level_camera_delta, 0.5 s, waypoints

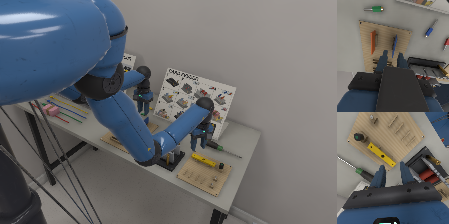R 178 747 812, 0 100 0, -93 0 -38, 40. L -95 738 1066, 0 100 0, 86 0 -51, 30. Base. Camera 855, 3 57 82, 100 -5 0

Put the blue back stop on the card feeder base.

R577515476500434499500 L500500500 B500500500
